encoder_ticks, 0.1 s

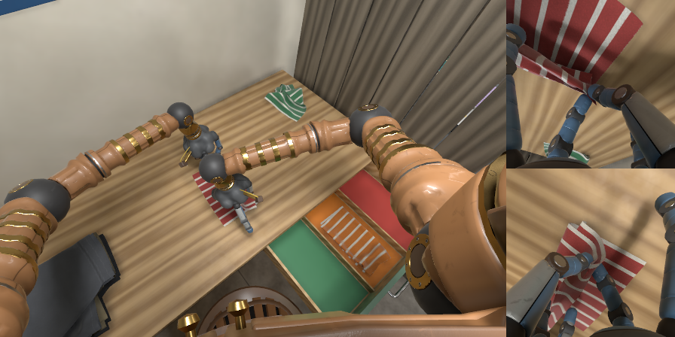R joints 31 64 -114 111 52 -93 -3, 504 -77 901, 7 -24 -97, -3 97 -24, 0, tips 0 -9 179, 115 0 177, 1 11 180, -115 0 177. L joints 26 58 -91 79 63 -70 -32, 726 -10 900, 7 -23 -97, -6 97 -24, 0, tips 0 8 179, 115 0 177, -1 -12 179, -115 0 177. Torso joints 508. Base. Head -15 57. Camera 106 -18 1739, 52 -14 -84, -26 -97 0
2403,2773,752,3315,2638,985,2015,0,0,-9,179,115,0,177,1,11,180,-115,0,177,2344,2706,1013,2944,2766,1255,1684,0,0,8,179,115,0,177,-1,-12,179,-115,0,177,508,0,0,2048,1878,2696

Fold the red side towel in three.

2401,2775,757,3318,2642,980,2016,1,0,0,174,115,0,177,0,-3,172,-115,0,177,2348,2708,1014,2950,2767,1251,1685,0,0,0,174,115,0,177,0,2,172,-115,0,177,508,0,0,2048,1877,2697
